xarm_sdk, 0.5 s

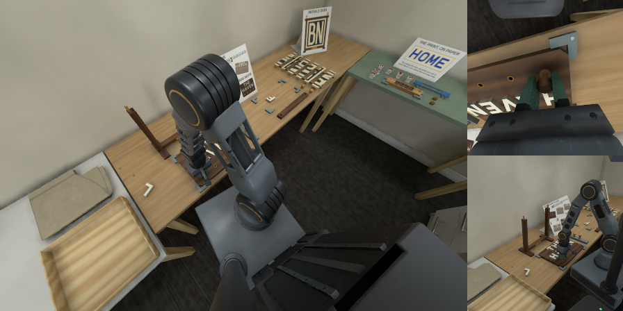R 334 104 816, 0 0 -100, -15 99 0, 24. Base. Head -31 60. Camera -3 132 1497, 43 -26 -87, -52 -86 0
arm.set_servo_cartesian([333.9, 104.1, 816.0, 179.8, -0.2, -171.5])
arm.set_gripper_position(221)
base.move(0.0, 0.0, 0.0)
head.move(-31.2, 60.0)

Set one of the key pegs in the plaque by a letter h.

arm.set_servo_cartesian([333.8, 104.3, 809.4, 180.0, -0.2, -183.0])
arm.set_gripper_position(1)
base.move(-0.2, 0.0, 0.0)
